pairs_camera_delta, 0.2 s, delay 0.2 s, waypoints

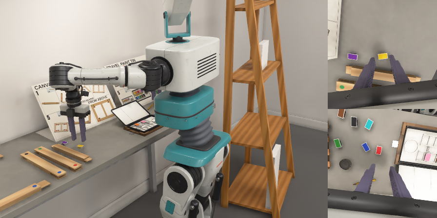R -40 -69 1988, 4 93 36, -64 30 -71, 40. L -398 136 1637, 4 93 35, 95 8 -32, 40. Base. Camera 745, -4 -93 -35

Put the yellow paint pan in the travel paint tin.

R: position x=+0 y=+1 z=+0 rotation rx=-0.1 ry=+0.3 rz=-0.1 | L: position x=+0 y=+8 z=+4 rotation rx=+0.1 ry=-0.1 rz=+0.1 | base forward=+0 left=+0 turn_left=+0.0
